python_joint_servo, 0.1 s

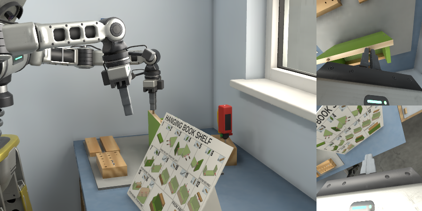R joints 123 60 -116 96 -79 83 34, 481 -329 350, 18 0 -98, 0 -100 0, 0. L joints 74 47 -71 65 77 -91 -1, 543 364 199, 0 0 -100, 30 95 0, 6. Torso joints 485. Base. Camera 550 -1457 613, 1 98 -22, 100 -1 -3
right.servo_j([2.148, 1.042, -2.022, 1.682, -1.387, 1.453, 0.586])
right.gripper.move(0.000)
left.servo_j([1.290, 0.815, -1.244, 1.135, 1.344, -1.596, -0.015])
left.gripper.move(0.006)
torso.move(0.485)
base.move(0.000, 0.000, 0.000)

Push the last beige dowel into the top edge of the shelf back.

right.servo_j([2.146, 1.038, -2.023, 1.677, -1.386, 1.452, 0.585])
left.servo_j([1.275, 0.805, -1.246, 1.117, 1.340, -1.576, -0.023])
left.gripper.move(0.000)
